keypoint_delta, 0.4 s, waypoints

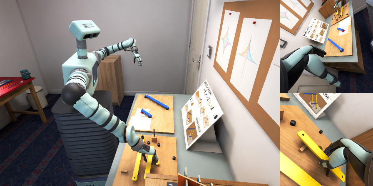R 16 679 561, 0 100 0, 99 0 -16, 18, tips 13 25 105, 17 55 105, 4 55 105. L -46 461 1474, 0 100 0, -57 0 82, 81, tips 13 10 103, 18 -89 104, 3 -90 105. Base. Camera 734, -2 46 89, 100 5 0

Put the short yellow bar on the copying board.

R499473501515500497486500502t501510497i500495499m500495498 L500500500 B500500500
